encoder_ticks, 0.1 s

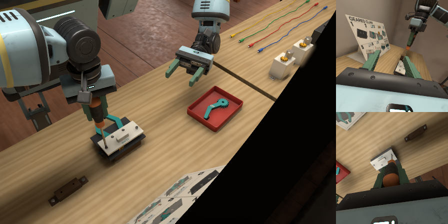R joints 136 12 -101 110 -74 78 107, 384 11 203, 1 0 -100, -21 -98 0, 29. L joints -9 114 -15 123 -128 -57 15, 394 271 200, 42 -91 0, -91 -42 0, 66. Torso joints 411. Base. Camera 838 -115 688, -53 42 -74, 60 80 2
3593,2184,899,3297,1202,2930,3262,29,1946,3350,1876,3444,594,1396,2216,66,411,0,0,2048

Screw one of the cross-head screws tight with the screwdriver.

3597,2186,904,3297,1208,2935,3259,0,1947,3350,1874,3444,595,1396,2216,66,411,0,0,2048
